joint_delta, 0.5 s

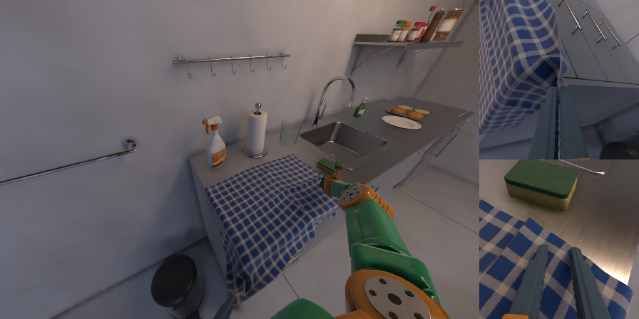R joints 66 63 -129 35 -132 17 107, 359 -652 925, 35 -72 -60, -90 -43 -1, 25. L joints 49 27 -124 128 -27 -60 -166, 220 -69 908, 41 -71 -58, -63 24 -74, 2. Torso joints 878. Head -30 38. Camera 124 -37 1460, 68 -40 -61, -50 -87 0

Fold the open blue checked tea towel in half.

R620624576708437611395511 L500506498504495501501501
